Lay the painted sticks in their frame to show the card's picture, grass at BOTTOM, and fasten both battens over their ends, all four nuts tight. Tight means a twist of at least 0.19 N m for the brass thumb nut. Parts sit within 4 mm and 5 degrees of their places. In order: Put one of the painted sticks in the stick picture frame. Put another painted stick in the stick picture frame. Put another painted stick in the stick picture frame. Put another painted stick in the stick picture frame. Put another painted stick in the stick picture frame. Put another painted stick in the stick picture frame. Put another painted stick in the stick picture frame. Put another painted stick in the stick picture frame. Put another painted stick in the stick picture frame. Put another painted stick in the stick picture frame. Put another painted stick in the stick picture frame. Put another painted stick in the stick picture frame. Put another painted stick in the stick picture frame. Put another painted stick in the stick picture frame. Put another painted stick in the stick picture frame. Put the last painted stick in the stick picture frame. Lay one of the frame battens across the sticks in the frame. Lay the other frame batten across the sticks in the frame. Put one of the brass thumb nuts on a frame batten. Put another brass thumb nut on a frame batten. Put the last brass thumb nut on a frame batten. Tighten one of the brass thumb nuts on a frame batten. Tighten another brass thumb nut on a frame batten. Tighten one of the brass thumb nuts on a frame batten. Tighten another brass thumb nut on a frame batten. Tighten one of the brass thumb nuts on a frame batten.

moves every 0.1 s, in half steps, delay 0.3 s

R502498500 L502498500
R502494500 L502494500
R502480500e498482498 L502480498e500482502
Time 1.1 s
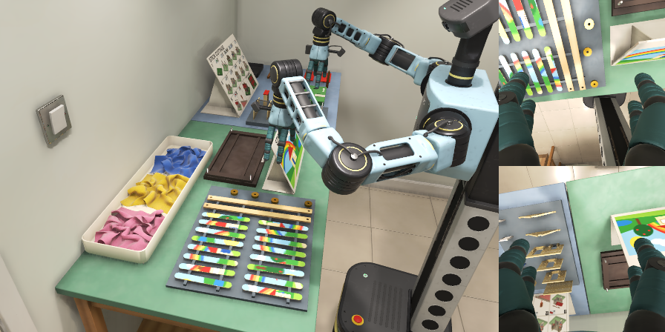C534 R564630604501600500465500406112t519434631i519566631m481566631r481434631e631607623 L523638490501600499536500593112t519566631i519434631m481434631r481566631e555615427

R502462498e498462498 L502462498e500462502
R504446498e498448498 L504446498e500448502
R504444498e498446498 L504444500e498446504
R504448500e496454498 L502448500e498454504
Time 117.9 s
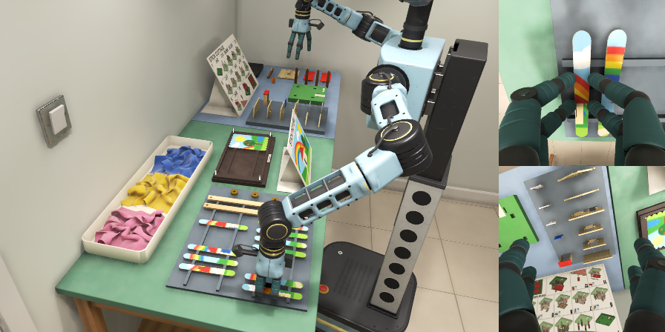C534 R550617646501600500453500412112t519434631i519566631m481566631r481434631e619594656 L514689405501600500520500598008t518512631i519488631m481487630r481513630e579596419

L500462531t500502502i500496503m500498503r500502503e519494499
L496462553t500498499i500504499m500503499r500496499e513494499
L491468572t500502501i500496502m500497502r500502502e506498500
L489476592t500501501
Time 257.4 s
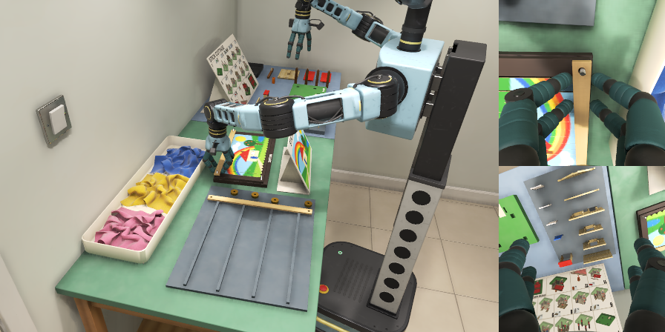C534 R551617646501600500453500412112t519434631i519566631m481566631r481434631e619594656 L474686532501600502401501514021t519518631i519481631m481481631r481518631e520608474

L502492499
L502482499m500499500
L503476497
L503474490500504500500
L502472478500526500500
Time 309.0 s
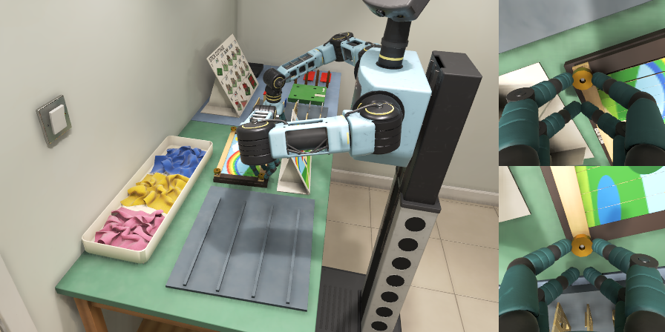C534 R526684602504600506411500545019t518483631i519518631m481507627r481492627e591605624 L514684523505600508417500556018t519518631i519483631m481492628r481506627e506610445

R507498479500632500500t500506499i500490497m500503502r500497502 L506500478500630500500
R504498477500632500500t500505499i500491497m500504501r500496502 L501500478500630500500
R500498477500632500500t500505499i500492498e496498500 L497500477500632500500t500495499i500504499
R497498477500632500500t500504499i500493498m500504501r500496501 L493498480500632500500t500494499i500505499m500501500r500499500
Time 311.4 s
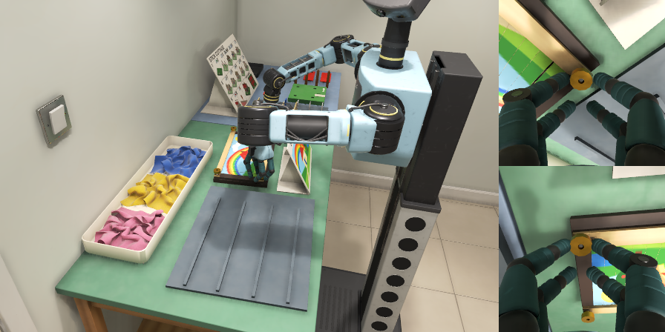C534 R519684599493600502479500402020t518481631i519517631m481513629r481486629e592607624 L509684517493600495565500424027t519521631i519478631m481484630r481515630e505600449

R502498485500414500500 L522498494500370500500
R506498482500388500500t500498500i500504500m500506501r500495501 L522498499500368500500
R508498482500374500500i500502500 L521498503500368500500r500501500
R513498482499370502500t500501500m500504501r500497501 L519498506500368500500
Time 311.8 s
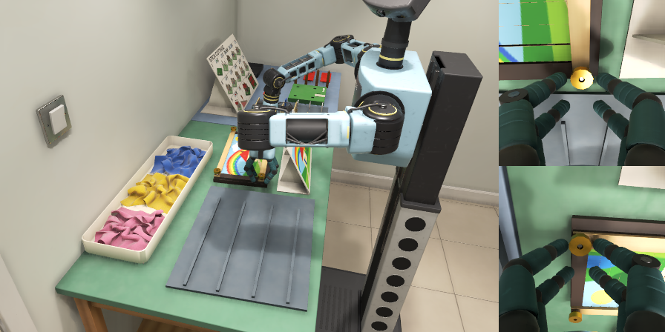C534 R518684598493600500501500400028t518477631i519521631m481517630r481482630e592607624 L512684516499600491600500492031t519523631i519476631m481477631r481522631e505603448

R514498483499370502500r500498500 L515500511500368500500e501510498
R517498487500368500500 L513500514500370500500e501508498
R518498492502368501500r500499500 L510500515500370500500
R519498495502368501500 L506500517502368501500
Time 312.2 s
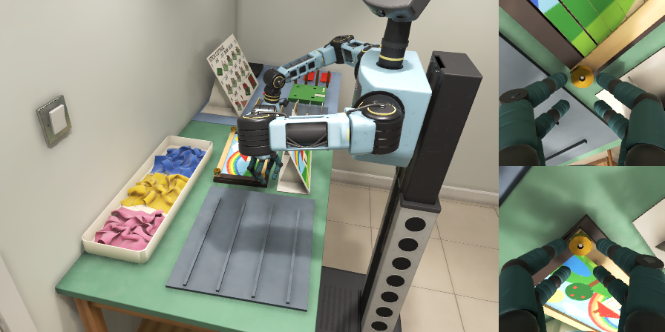C534 R520684595495600494571500429031t518476631i519524631m481522631r481478631e592607624 L515683517506600493573500568031t519523631i519476631m481477631r481523631e505606447

R520498498500370500500 L502500517502368501500
R520496502500368500500e491492499 L499498518500368500500
R518498506500368500500 L494498515500370500500
R516498509500368500500 L490500513500370500500
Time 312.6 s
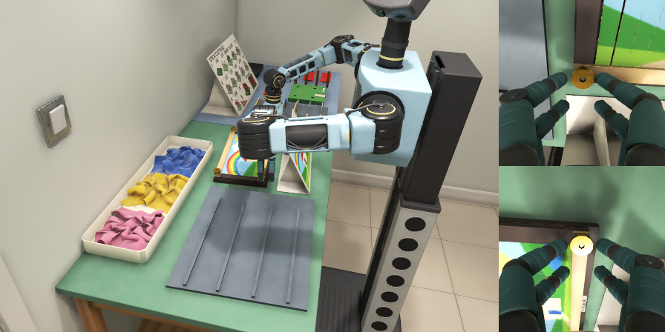C534 R523684593500600493600500505031t518477631i519524631m481523631r481477631e592607624 L516684520509600500499500600031t519523631i519476631m481477631r481523631e505607446

R514500512500370500500 L487500511502368501500
R511498513500370500500 L486500508503368499500
R509498517500368500500 L484500504502368501500e501506498
R504498516500368500500 L483500502500368500500
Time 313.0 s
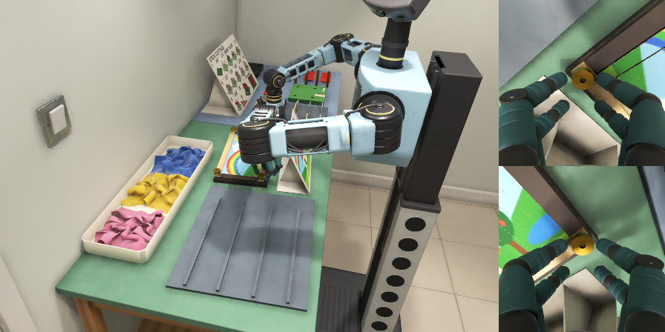C534 R527684595506600495564500577031t518477631i519524631m481523631r481477631e591606624 L515684523506600506426500567031t519523631i519476631m481477631r481523631e506609446

R500498516500368500500 L483500497500368500500
R495498516500368500500 L483500493500372500500
R492498514500368500500 L485500489502390501500
R489500512502370501500 L490498490502414501500
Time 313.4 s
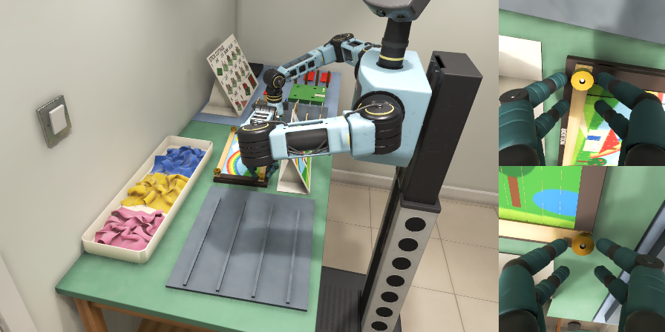C534 R528684598508600501486501599031t518477631i519524631m481523631r481477631e591606624 L512684524499600509401500490031t519523631i519476631m481477631r481523631e506611445

R486500508502370501500e491492499 L495498493500448500500
R484500507502372501500 L498498496500476500500
R485498503500388500500
R488498500500412500500
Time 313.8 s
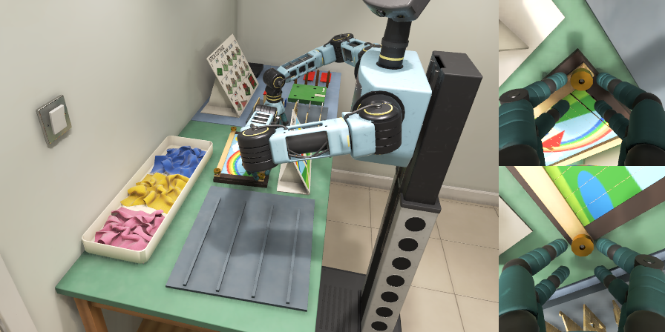C534 R526684601504600506418500557031t518477631i519524631m481523631r481477631e591606624 L509684522494600507427500431031t519523631i519476631m481477631r481523631e507614444

R494498499500448500500 L502500497
hold
hold
hold
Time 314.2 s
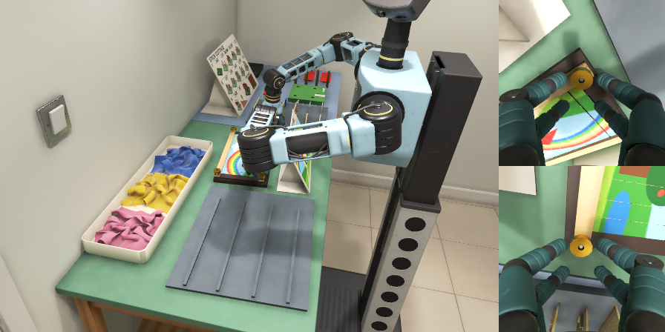C534 R523684602500600508400500494031t518477631i519524631m481523631r481477631e591604624 L509684522493600507432500427031t519523631i519476631m481477631r481523631e507614445

hold
L503498499
R504498498t500505500i500495500m500495500r500505500 Lt500495500i500505500m500504500r500496500
hold
R503498499t500505500i500495500m500495500r500505500 Lt500495500i500505500r500496500
Rt500503499i500496499m500496499r500504499 Lt500497500i500504500m500504500r500496500
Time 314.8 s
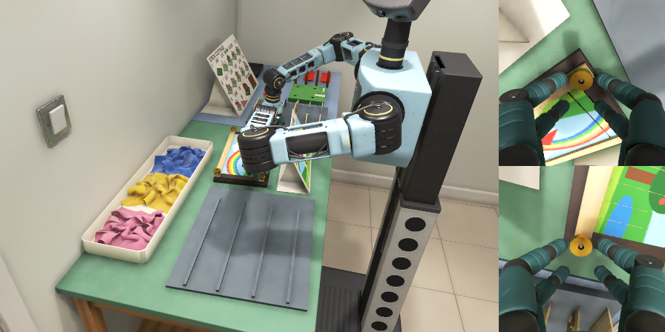C534 R523684603499600507401500489031t518477631i519524631m481523631r481477631e591604624 L509684522493600506431500427031t519523631i519476631m481477631r481523631e507614444

Rt500508497i500489496m500489496r500511496 Lt500496499i500506498m500506499r500494499
Rt500511496i500483494m500484494r500515494 Lt500491496i500514494m500513495r500487495
R503498499500504500500t500509497i500485495m500487496r500512496 L504500498500504500500t500487495i500519492m500517493r500483493
R505498499500524500500m500493498 L504498500500526500500t500490496i500516494m500511495r500489495
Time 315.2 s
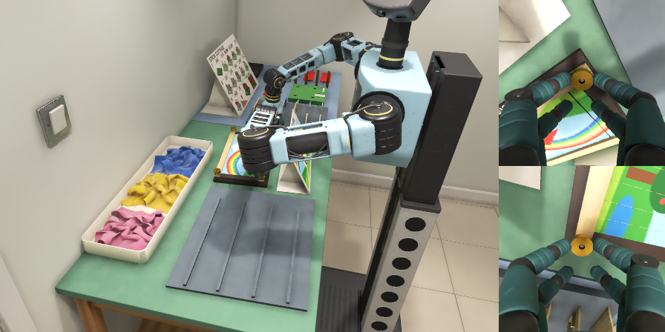C534 R523684603499600507401500489021t518482631i519519631m481518631r481482631e591604624 L509684522493600507431500427022t519519631i519481631m481482631r481519631e507614445

R510498499500552500500t500507498i500489496m500500501r500500501 L508498502500552500500t500489497m500506498r500494498
R515498495500586500500t500505498i500492497m500503501r500498501 L513498505500586500500t500491497i500514495m500501500r500499500e496484502
R518498492500612500500t500504499i500494498m500505501r500496501 L518498506500612500500t500492498i500512496m500500501r500500501
R519498488501626498500t500503500i500495499m500506502r500495502 L521498503500626500500t500493498i500511497m500499501r500502501
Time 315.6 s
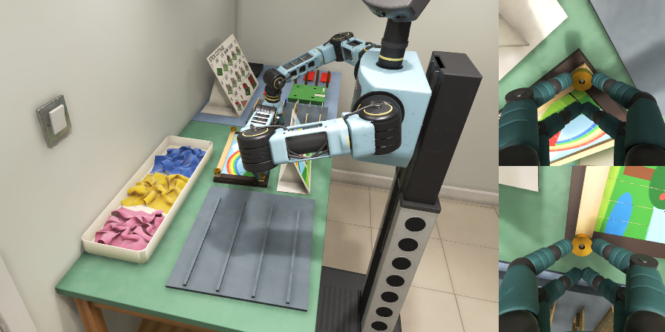C534 R523684603500600507400500498018t518483630i519517631m481506627r481493627e591604624 L509684523494600507425500434018t519517630i519483630m481494626r481507626e507614445

R518498485501630498500t500502500i500496499r500495502 L522498501500630500500t500494498i500509497m500498501r500503501
R514498483500632500500i500495499 L523498497500632500500i500507498m500496501r500504501
R513498482502632501500i500495499 L521498491500632500500t499495499i500505499m500495502r500504502
R507498479500632500500t500501500i500496499m500502501r500497501e496496500 L520498486500632500500t499496499r500504502
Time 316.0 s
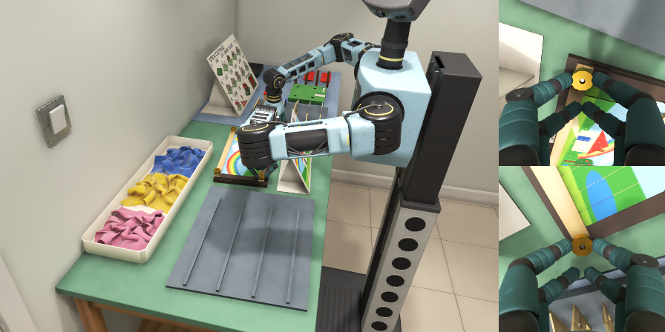C534 R526684601505600506422501563020t518483631i519518631m481511629r481489629e591605624 L512684524500600509400500497019t519518631i519483631m481493627r481508627e506611445

R506500478500630500500i500497499m500503501 L517500482500632500500t499495499
R501500478500630500500r500497501 L514500480500632500500
R499500478500632500500i500498499m500503500 L510498478500630500500i500504498m500499500
R493498480500632500500t500501499m500502500r500498500 L506498478500630500500t500496499i500504499m500498500r500501500
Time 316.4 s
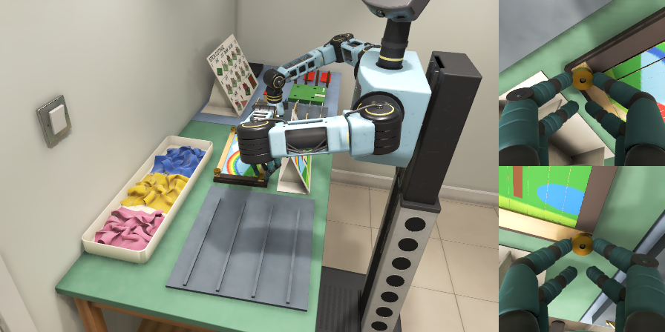C534 R528684598508600500494500600020t518483631i519519631m481513630r481486630e591606624 L515684523506600506431500572020t519518631i519483631m481488629r481512629e506610446

R488498484500632500500 L501498478500632500500i500503499r500502500
R486498488500632500500i500496499m500499500r500500499 L499498478500632500500
R483498490500632500500t501505499i500493498m500495499r500505499 L493498480500632500500
R482498495500632500500t501508498i500488497m500490497r500510497 L489498482500630500500t500495499i500505499m500501500r500499500
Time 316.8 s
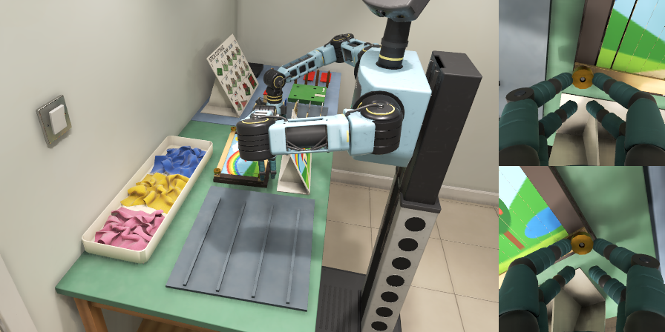C534 R527684594505600494569500572021t518482631i519519631m481516630r481484631e592606624 L516684520509600500506500600020t519518631i519483631m481487629r481513630e505608446

R480498498500632500500t501510497i500487496m500489496r500511496e496498500 L487498486500632500500t500495498i500507497m500502499r500498499
R484498504500632500500t500509497i500488496m500493497r500507497 L485500489499632502500t500494498i500508497m500503499r500497499
R486498508500632500500t500507498i500492498m500500499r500501500 L483500493499632502500t500495499i500507498m500502500
R489498512500632500500t500505498i500495498m500504501r500496501 L481498496500632500500t500496499m500501500r500499500e499480506
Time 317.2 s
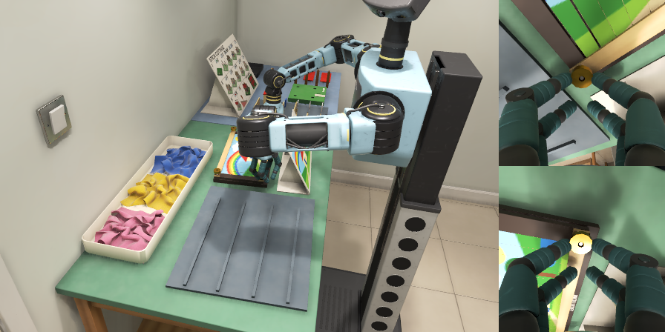C534 R523684593500600492600500497019t519482631i519517631m481511629r481489629e592607624 L515684516506600493578500563020t519518631i519482631m481486629r481514630e505606447

R491500516501632498500t500504499i500497499m500506502r500494502 L482498499500632500500i500508498
R494500518501632498500t500503499i500498499m500506502r500494502 L484500504500630500500i500507498m500499500
R497500517501628498500 L486500508500628500500t500498499i500506498m500498501r500502501
R501498514502610501500t501504499i500495499m500501501r500499501 L491498508500610500500i500505499m500497501r500503501
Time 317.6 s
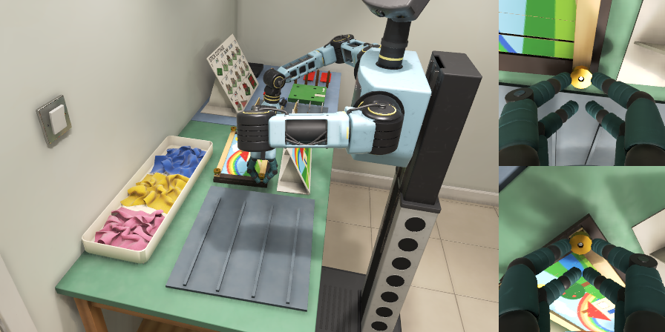C534 R519684595494600495566500424020t518481631i519517631m481509628r481491628e592607624 L512684515499600491599500485019t519517631i519481631m481488629r481512629e505603448

R503498511502588501500t501506498i500493498m500498499r500502499 L493498508500588500500t500499500i500504499m500497501
R506500506500552500500t501507498i500492498m500496499r500503499 L498498503502552501500
R506500501500524500500t500505498i500494498m500498499r500502499 L500498500502524501500m500499500
Rt500501499i500498499m500501500r500499500 Lt500499500i500501500m500501500r500499500
